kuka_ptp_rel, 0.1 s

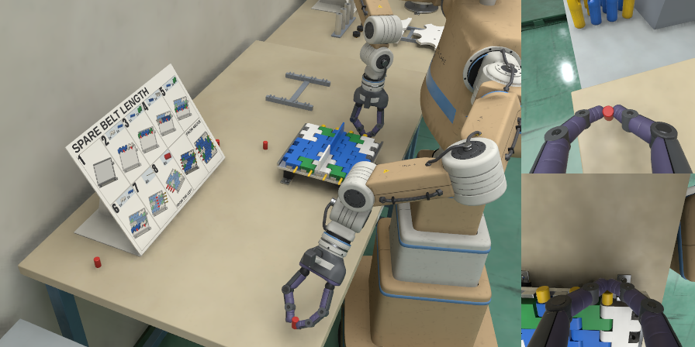R joints 103 -11 -104 107 -70 6 45, 257 -6 922, 0 1 -100, -95 30 0, 0, tips 0 -8 146, 0 4 147. L joints 97 76 -120 97 -54 -45 -107, 403 653 914, 38 60 -71, 84 -54 0, 7, tips 0 12 145, 0 -11 146. Torso joints 524. Base. Camera 384 1375 1830, 10 -78 -61, -99 -12 0

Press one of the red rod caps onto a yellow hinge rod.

L: PTP_REL {A1 -0.04, A2 -0.05, A3 0.01, A4 0.09, A5 -0.09, A6 -0.07, A7 0.16}
L: GRIP(0.0)
